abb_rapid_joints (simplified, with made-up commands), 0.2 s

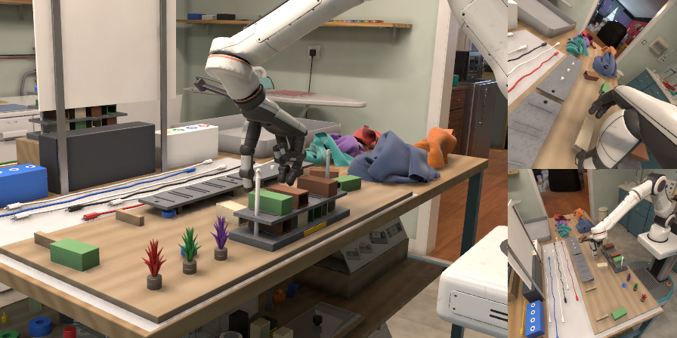R joints -10 33 88 -62 90 97, 647 -34 920, 0 0 -100, -18 -98 0, 90, tips 21 10 176, 34 122 178, 9 123 177, -14 57 94, -30 55 85. Torso joints 499. Base. Camera -74 975 1233, 59 -78 -23, -79 -61 3
MoveAbsJ [-9.6,33.2,88.3,-62.2,90.3,97.5], v10, fine, tool0;
g_MoveTo 90.4;
Set_thumb [20.9,10.3,176.4];
Set_index [34.0,121.6,177.9];
Set_middle [8.8,122.6,177.4];
Set_ring [-14.0,57.3,93.8];
Set_little [-30.0,55.3,84.7];
Set_torso [498.7];
Set_base [0.0,0.0,0.0];

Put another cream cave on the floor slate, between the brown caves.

MoveAbsJ [-9.5,33.5,89.0,-62.1,89.2,98.6], v40, fine, tool0;
g_MoveTo 91.0;
Set_thumb [20.9,10.4,176.4];
Set_index [34.0,121.7,177.9];
Set_ring [-14.1,57.5,94.0];
Set_little [-29.6,55.2,84.5];
Set_base [-0.1,0.0,0.0];
